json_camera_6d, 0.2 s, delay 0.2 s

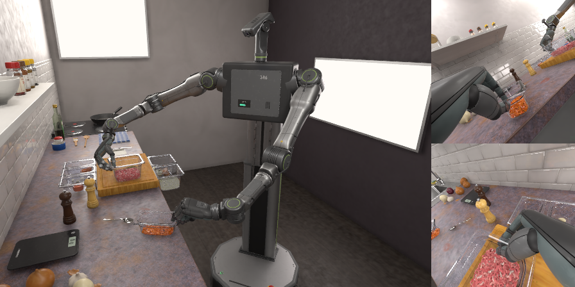R -546 121 1537, 58 79 -18, -76 45 -48, 1, tips 18 44 149, 21 63 150, 5 63 149, -16 60 144, -33 60 130. L -158 306 1165, -70 63 33, 71 68 18, 0, tips 19 -45 147, 20 -65 149, 7 -53 74, -12 -51 67, -26 -50 60. Camera 722, 0 -95 -32
{"right": {"position": [-0.546, 0.121, 1.537], "rotation": [0.298, -0.413, -0.860, -0.758, 0.445, -0.477], "gripper": 0.001, "thumb": [0.018, 0.044, 0.149], "index": [0.021, 0.063, 0.150], "middle": [0.005, 0.063, 0.149], "ring": [-0.016, 0.060, 0.144], "little": [-0.033, 0.060, 0.130]}, "left": {"position": [-0.158, 0.306, 1.165], "rotation": [0.110, -0.364, 0.925, 0.708, 0.682, 0.185], "gripper": 0.000, "thumb": [0.019, -0.045, 0.147], "index": [0.020, -0.065, 0.149], "middle": [0.007, -0.053, 0.074], "ring": [-0.012, -0.051, 0.067], "little": [-0.026, -0.050, 0.060]}}

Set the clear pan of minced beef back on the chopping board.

{"right": {"position": [-0.545, 0.121, 1.537], "rotation": [0.296, -0.413, -0.861, -0.757, 0.449, -0.475], "gripper": 0.019, "thumb": [0.018, 0.035, 0.147], "index": [0.022, 0.077, 0.149], "middle": [0.005, 0.074, 0.149], "ring": [-0.015, 0.072, 0.144], "little": [-0.033, 0.073, 0.130]}, "left": {"position": [-0.158, 0.306, 1.165], "rotation": [0.110, -0.364, 0.925, 0.706, 0.683, 0.185], "gripper": 0.000, "thumb": [0.021, -0.054, 0.145], "index": [0.021, -0.054, 0.145], "middle": [0.007, -0.053, 0.075], "ring": [-0.012, -0.051, 0.067], "little": [-0.025, -0.049, 0.061]}}
